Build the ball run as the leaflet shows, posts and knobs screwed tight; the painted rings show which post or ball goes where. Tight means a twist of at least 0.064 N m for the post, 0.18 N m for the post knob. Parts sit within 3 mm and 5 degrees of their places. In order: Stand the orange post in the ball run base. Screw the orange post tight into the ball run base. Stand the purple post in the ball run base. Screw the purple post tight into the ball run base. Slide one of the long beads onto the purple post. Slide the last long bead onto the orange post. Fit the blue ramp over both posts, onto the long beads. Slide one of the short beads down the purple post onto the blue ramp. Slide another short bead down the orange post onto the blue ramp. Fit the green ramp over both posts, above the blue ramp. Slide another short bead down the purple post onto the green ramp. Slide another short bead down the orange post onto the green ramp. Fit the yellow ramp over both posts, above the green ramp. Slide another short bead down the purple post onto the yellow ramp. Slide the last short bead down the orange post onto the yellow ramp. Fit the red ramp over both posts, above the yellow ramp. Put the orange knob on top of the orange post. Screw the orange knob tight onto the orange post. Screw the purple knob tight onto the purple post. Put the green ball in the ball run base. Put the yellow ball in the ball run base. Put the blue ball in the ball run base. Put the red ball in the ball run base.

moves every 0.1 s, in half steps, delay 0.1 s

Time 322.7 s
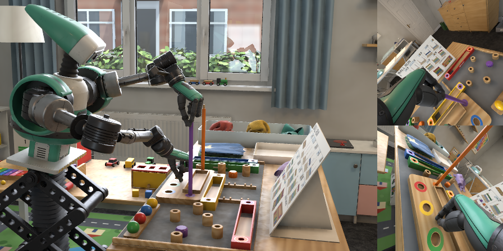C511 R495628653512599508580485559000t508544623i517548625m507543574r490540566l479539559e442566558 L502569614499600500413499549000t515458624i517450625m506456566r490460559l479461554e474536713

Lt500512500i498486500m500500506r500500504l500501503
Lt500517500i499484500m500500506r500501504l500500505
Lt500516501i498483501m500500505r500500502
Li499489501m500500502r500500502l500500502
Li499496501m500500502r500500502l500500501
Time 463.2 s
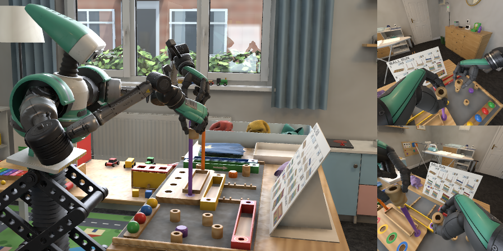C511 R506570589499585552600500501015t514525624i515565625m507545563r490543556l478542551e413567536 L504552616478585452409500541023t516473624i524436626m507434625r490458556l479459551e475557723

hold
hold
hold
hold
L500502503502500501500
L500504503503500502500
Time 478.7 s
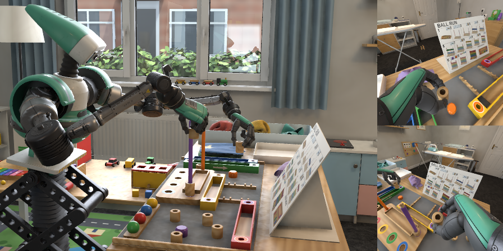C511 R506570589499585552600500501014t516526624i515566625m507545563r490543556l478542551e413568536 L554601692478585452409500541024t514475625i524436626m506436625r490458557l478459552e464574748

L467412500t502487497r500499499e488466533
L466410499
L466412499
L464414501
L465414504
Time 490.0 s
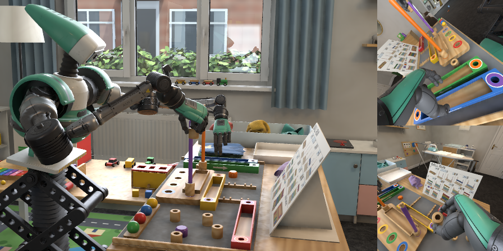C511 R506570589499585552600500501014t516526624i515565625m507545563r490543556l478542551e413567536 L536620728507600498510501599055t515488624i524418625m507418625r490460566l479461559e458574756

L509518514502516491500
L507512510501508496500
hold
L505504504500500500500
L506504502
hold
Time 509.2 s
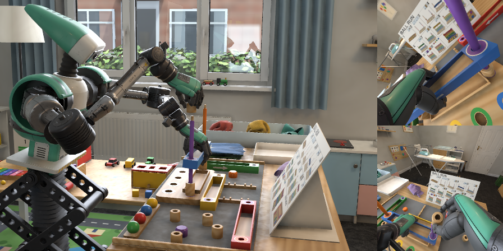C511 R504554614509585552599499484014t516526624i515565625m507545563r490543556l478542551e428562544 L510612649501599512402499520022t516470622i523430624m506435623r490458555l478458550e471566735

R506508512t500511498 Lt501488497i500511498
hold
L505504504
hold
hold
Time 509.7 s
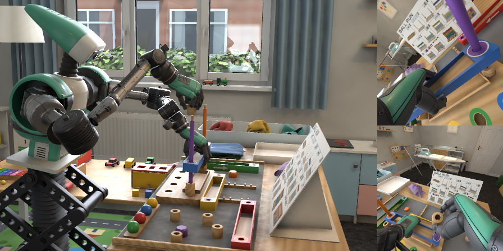C511 R504555616509585552599499484014t516526624i515565625m507545563r490543556l478542551e428562544 L510613649501599512402499519022t515470622i524430625m506436623r490458554l478458550e471566735

hold
hold
hold
R508504503
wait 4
L506504502
L503506502
L503510502m500503499
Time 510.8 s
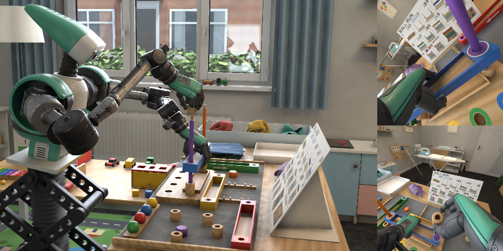C511 R504555616509585552599499484014t516526624i515565625m507545563r490543556l478542551e429562544 L509613649502599512402499519022t515470622i524430625m506436623r490458554l478458550e471566735

L506514502
L506516502
L506518502
L506520502
L506520502t501489498
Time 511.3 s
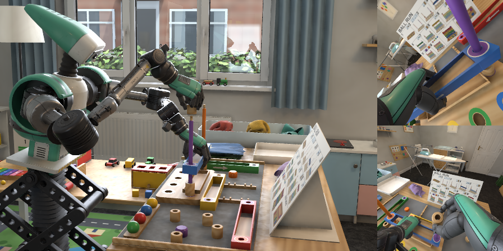C511 R504555616509585552599499484014t516526624i515565625m507545563r490543556l478542551e429562544 L509615649502599511402500519022t515470622i524430625m506436623r490458554l478458550e471567735

L506520502
L506520502
L506518502
L506518502
L506518502
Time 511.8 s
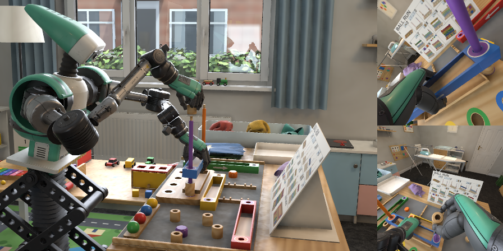C511 R504555616509585552599499484014t516526624i515565625m507545563r490543556l478542551e429563544 L509619649502599511402500519023t515471623i524430625m506436623r490458554l478458550e471569735

L506518502
L506518502
L506518502
L506516502
L506514502
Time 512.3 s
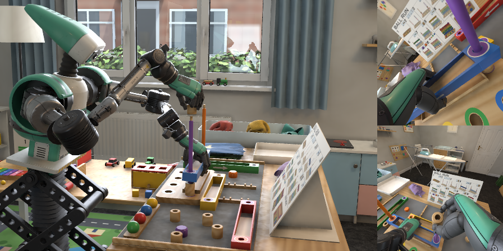C511 R504555616509585552599499484014t516526624i515565625m507545563r490543556l478542551e429563544 L509621649502599511402499519023t515471623i524430625m506436623r490458554l478458550e471570735

hold
hold
hold
L503502502500500500500
hold
L504502501
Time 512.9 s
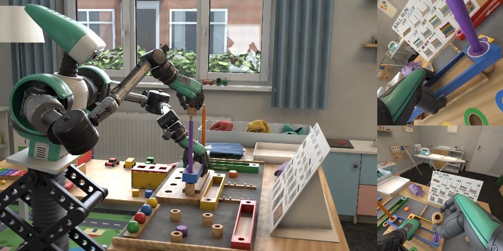C511 R505556616509585552599499484014t516526624i515565625m507545563r490543556l478542551e429563544 L509622649502599512402500518023t515471623i524430625m506436623r490458555l478458550e470570735

Li498512497m500503498
L502502501500500500500
Li498510498
hold
L502500504499502502500
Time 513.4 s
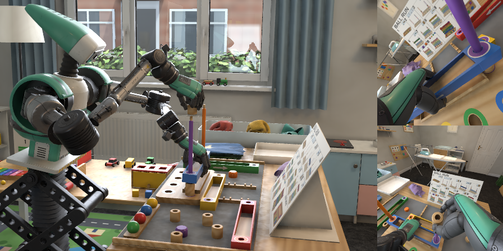C511 R505556616509585552599499484014t516526624i515565625m507545563r490543556l478542551e429562544 L509622649502599512402500518022t515471623i523431624m506436622r490458555l478458551e471570735

hold
L503502502t501494499i500506499m500502500
Lt500501500i500501500m500501500r500500499
Li500499500m500499500r500500499
Lt500501500m500499500r500500501
Lt500501500i500499500m500498500r500500501
Lt500502500i500498500m500497500
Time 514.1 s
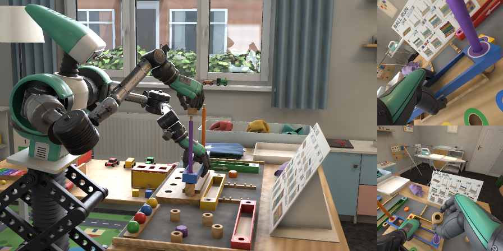C511 R505556616509585552599499484014t516526624i515565625m507545563r490543556l478542551e429562544 L509622649502599512402500518027t515473623i524427625m506434623r491458555l478458551e470570735

Lt500512500i500491500m500488501r500501504l500502503
L502502501t500521501i500483501m500482502l500501503
Lt500521500i500481500m500477501r499501508l501502506
Lt500512500i500491500m500487501r499501508l500500504
Lt500504500i500499500m500495501r499500507l500500503
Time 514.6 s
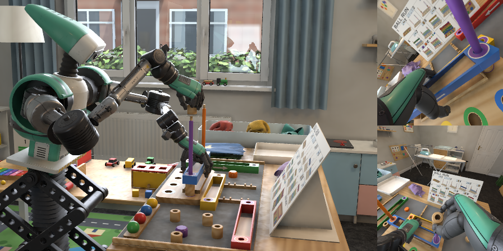C511 R504555616509585552599499484014t516526624i515565625m507545563r490543556l478542551e429562544 L509622649502599511402500518072t515496624i524408625m506410625r490461561l478460556e470570735

Li500503501m500501501r500500507l500500502
Li500502500r500499508
hold
Lr499497508l500500501
Ll501501502
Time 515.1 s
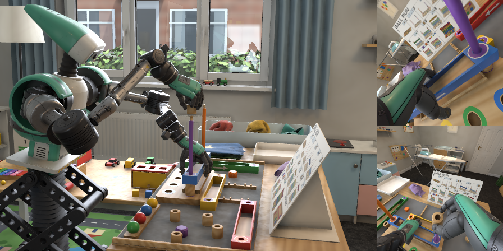C511 R504555616509585552599499484014t516526624i515565625m507545563r490543556l478542551e429562544 L508622649503599512402500518071t515496624i524411625m506411626r491462564l478460558e470570735

Lr499496508
Lr499495508
hold
Lr499495506
hold
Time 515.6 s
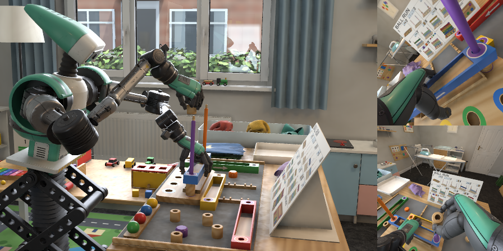C511 R504555616509585552599499484014t516526624i515565625m507545563r490543556l478542551e429562544 L508621649503599512402501518071t515496624i524411625m506411626r490460568l479461560e470570735

Lr500496504
hold
hold
L509510504499502504500r499497503
L509508504500504507500
L508506506r499497502
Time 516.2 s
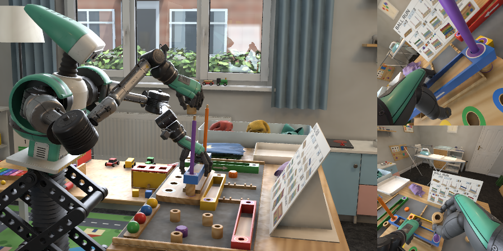C511 R504555616509585552599499484014t516526624i515565625m507545563r490543556l478542551e429563544 L508621649503599512402501519071t515496624i524411625m506411626r490459568l479461560e470570735

L506504505
L505502504
L506498502r500498502
L506492502
L506488502r500500501
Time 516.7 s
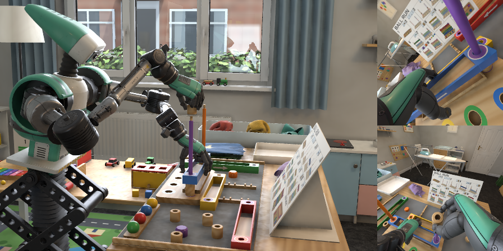C511 R505556616509585552599499484014t516526624i515565625m507545563r490543556l478542551e429563544 L508620649501599512402499520071t515496624i524410625m506411626r490457570l479461560e470570736

L507478500r500502498
L508468499
L508460499
L510454500r500501499
L509454502r500501499
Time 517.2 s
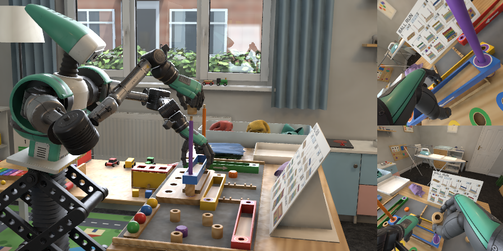C511 R505556616509585552599499484014t516526624i515565625m507545563r490543556l478542551e429562544 L510612649501599511402499520071t515496624i524410625m506411626r490459568l479461560e471567735

L507462500r500501499e508476486
L504478501r500501499
hold
L503502502r500500499
hold
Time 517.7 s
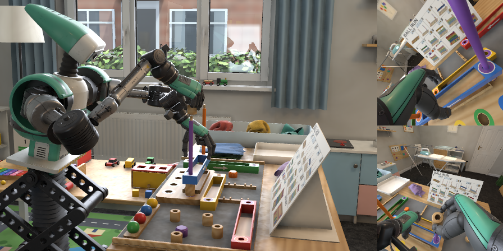C511 R505556616509585552599499484014t516526624i515565625m507545563r490543556l478542551e428562544 L510604649501599512402498520071t515496624i524410625m506411626r490460567l479461560e472563735

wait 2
R502502501
R500504500502502501500
R500506500503502500500
R500510500501500498500
R502512501
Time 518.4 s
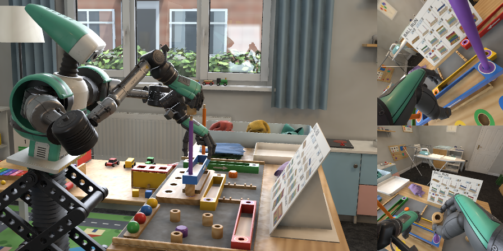C511 R504556616509584553599499484014t516526624i515565625m507545563r490543556l478542551e428563544 L511604649501599512402498520071t515496624i524410625m506411626r490460567l479461560e472563735

R502512501
R503514502
R503514502
R505514504
R503512502
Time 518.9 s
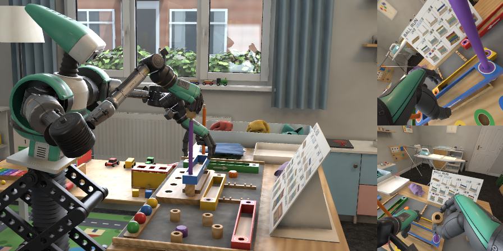C511 R504559615510584553599499484014t516526624i515565625m507545563r490543556l478542551e426564543 L511604649501599512402498520071t515496624i524410625m506411626r490460567l479461560e472563735

R503512502
R503512502
R503512502
R503514502
R503514502
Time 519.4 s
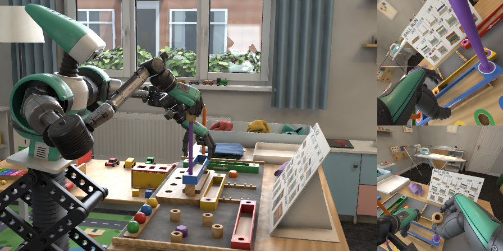C511 R504562616510584553599499484014t516526624i515565625m507545563r490543556l478542551e425566542 L511604649501599512402498520071t515496624i524410625m506411626r490460567l479461560e472563735

R503514502
R504510501
R504508501
R504506501
hold
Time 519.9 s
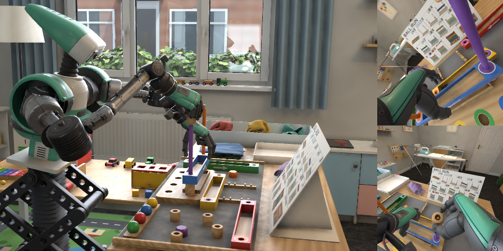C511 R504564615510584553599499484014t516526624i515565625m507545563r490543556l478542551e424566542 L511604649501599512402498520071t515496624i524410625m506411626r490460567l479461560e472563735

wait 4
R500502503
hold
hold
hold
L502490504t500504500i500496500m500495500
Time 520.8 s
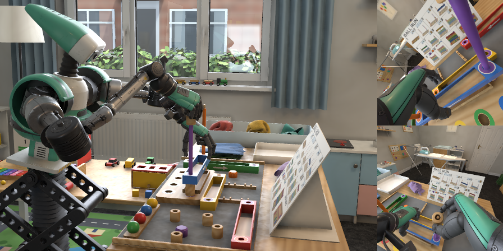C511 R504564615510584553599499484014t516526624i515565625m507545563r490543556l478542551e424566542 L511604649501599512402498520071t515496624i524410625m506411626r490460567l479461560e472563735

L502474507497498500500t500510500i500490500m500490500
L504450511496496499500t501513500i500489501m500486500
L505428514494494501500t501510499
L505414516494492501500i500497500
L504410518494492501500i500497500e505456494
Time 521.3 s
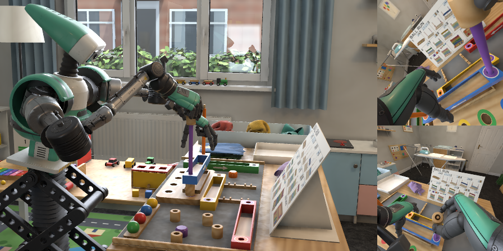C511 R504564615510584553599499484014t516526624i515565625m507545563r490543556l478542551e424566542 L511594650501600509402499517096t515509624i524398625m506397626r490460567l479461560e472560736

L504408518494494501500e505452494
L506408522494494501500e503456492
L511420536494490501500e498464499
L516430549496488499500e493468510
R503504502 L521442566497486500500e491472518
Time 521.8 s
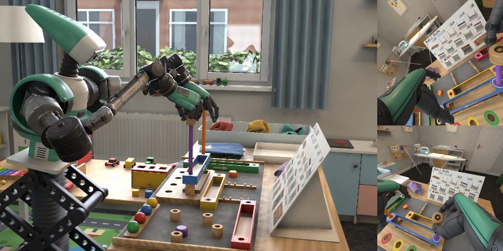C511 R504564615510584553599499484014t516526624i515565625m507545563r490543556l478542551e424566542 L512568657500600503400500509096t515511623i524397625m506396626r490460567l479461560e470549740

R503508502 L524448575499486502500e488476523
R503512502 L530452577497484500500e488480523
R503512502501500498500 L533448577497484500500e487476520
R503524502 L530454577499484502500e488480519
R506522502 L528456576500484500500
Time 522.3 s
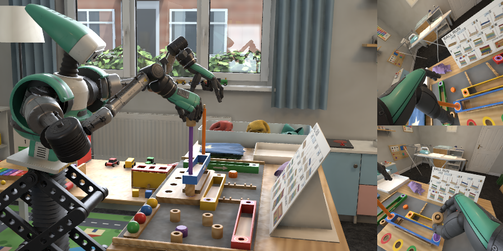C511 R504567615510584553599498484014t516526624i515565625m507545563r490543556l478542551e423568541 L519554676500600501400500495096t515511623i524397625m506396626r490460567l479461560e466544748

R504528501 L526486572502478501500
R502534501 L526520569503470502500
R503540502 L528538566506466502500e490492513
R503544502 L531540563508466503500e490486510
R503548502 L531536563508466503500e495492504
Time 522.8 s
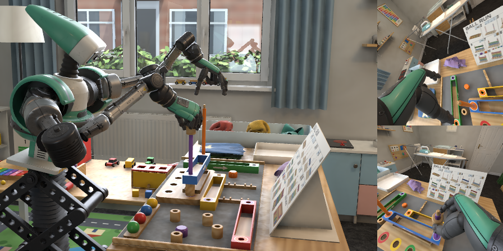C511 R504574615510584553599498484014t516526624i515565625m507545563r490543556l478542551e421571541 L524553692498600502403499474096t515511623i524397625m506396626r490460567l479461560e463544753

R502552504 L531538563508466503500
R502560504 L531540566506466502500
R503562502 L533538567506466502500
R500560503 L533536567508466503500
R500556503 L531536563506468505500
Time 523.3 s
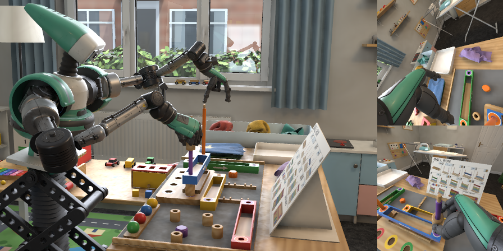C511 R504587615510584554599498484014t516526624i515565625m507545563r490543556l478542551e416574540 L532562709494600507416499446096t515511623i524397625m506396626r490460567l479461560e462545755

R503550502 L525544554505468504500
R503546502 L521552543505466504500
R503542502 L515566524506466505500e514504481
R502538501e478500489 L508578506505466506500e514498478
R502534501 L504580501504466505500e515496476
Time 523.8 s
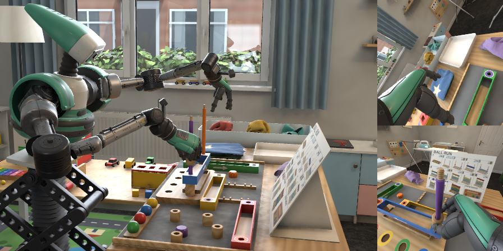C511 R504601615510584553599498484014t516527624i515566625m507545563r490543556l478542551e413579540 L537577722487599509439499421096t515511623i524397625m506396626r490460567l479461560e465548751

R502524501 L504576501502468504500e515494474
R500522503 L502580504504468505500e517496470
R503514502 L502578504504466505500e518498466
R503514502 L503578502502468507500e519512464
R503508502 L506568502502472504500e516518465
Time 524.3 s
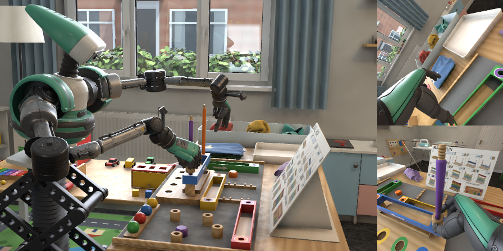C511 R504606615510584553599498484013t516527624i515566625m507545563r490543556l478542551e412580540 L537595722480598507463500407096t515511623i524397625m506396626r490460567l479461560e468548745

L503554502502478504500e513520472
L503534502500486503500e509510482
hold
L504506501500498500500
hold
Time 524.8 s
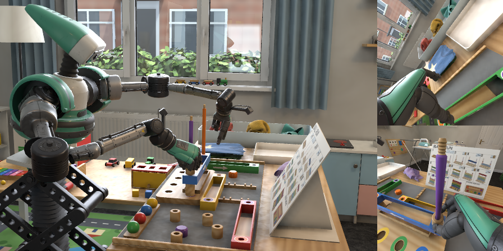C511 R504607615510584553599498484014t516527624i515566625m507545563r490543556l478542551e412580540 L537606722476597505480500402096t515511623i524397625m506396626r490460567l479461560e471552739

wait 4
L504504501
hold
hold
hold
Rt500505499i501495499 L504506501
Rt500501500i500499500 L504508501
